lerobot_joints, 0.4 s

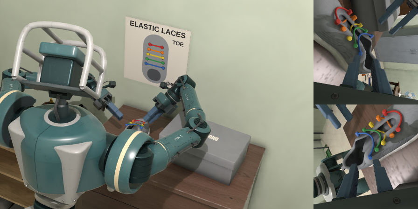R joints 78 18 -72 51 -63 100 -28, 514 -58 138, -47 52 -71, 73 -23 -65, 27. L joints 80 42 -95 80 -29 59 -23, 494 66 124, -17 -88 -45, -48 -32 82, 21. Torso joints 403. Base. Camera -767 -612 1113, 78 32 -54, 42 -91 7
{"right_j1.pos": 78.3, "right_j2.pos": 17.8, "right_j3.pos": -72.4, "right_j4.pos": 51.4, "right_j5.pos": -63.0, "right_j6.pos": 100.4, "right_j7.pos": -27.8, "right_grip.pos": 25, "left_j1.pos": 79.9, "left_j2.pos": 41.5, "left_j3.pos": -94.7, "left_j4.pos": 80.1, "left_j5.pos": -29.3, "left_j6.pos": 59.3, "left_j7.pos": -23.1, "left_grip.pos": 19, "t1.pos": 402.8, "forward.pos": 0.0, "left.pos": 0.0, "turn_left.pos": 0.0}

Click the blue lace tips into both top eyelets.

{"right_j1.pos": 84.2, "right_j2.pos": 22.9, "right_j3.pos": -69.8, "right_j4.pos": 53.6, "right_j5.pos": -63.8, "right_j6.pos": 99.5, "right_j7.pos": -25.6, "right_grip.pos": 73, "left_j1.pos": 89.7, "left_j2.pos": 50.6, "left_j3.pos": -98.2, "left_j4.pos": 87.0, "left_j5.pos": -32.8, "left_j6.pos": 57.3, "left_j7.pos": -16.4, "left_grip.pos": 72, "t1.pos": 401.9, "forward.pos": 0.0, "left.pos": 0.0, "turn_left.pos": 0.0}
